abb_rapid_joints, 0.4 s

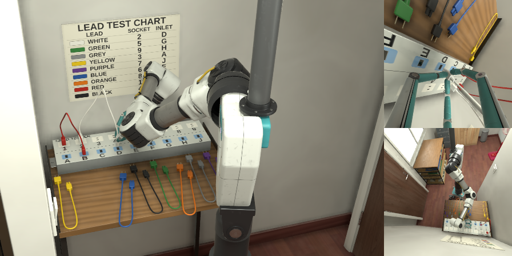R joints 48 14 90 86 -8 -113 -105, 402 -619 918, 63 23 -74, 71 22 67, 11, tips 0 -7 196, 14 5 199, -13 6 198. Torso joints 518. Base. Camera 132 1085 2116, 0 -83 -56, -100 -2 3
MoveAbsJ [47.9,14.1,90.3,85.8,-7.8,-113.1,-105.0], vmax, fine, tool0;
g_MoveTo 11.0;
Set_thumb [0.0,-6.8,196.1];
Set_index [13.6,5.3,198.8];
Set_middle [-13.3,5.5,198.5];
Set_torso [517.7];
Set_base [0.0,0.0,0.0];

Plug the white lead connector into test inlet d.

MoveAbsJ [47.4,14.2,91.0,85.4,-6.8,-112.3,-105.9], vmax, fine, tool0;
g_MoveTo 0.0;
Set_thumb [0.0,0.0,193.9];
Set_index [-13.4,-0.7,187.7];
Set_middle [13.7,-1.7,187.5];
Set_base [0.1,0.1,0.0];
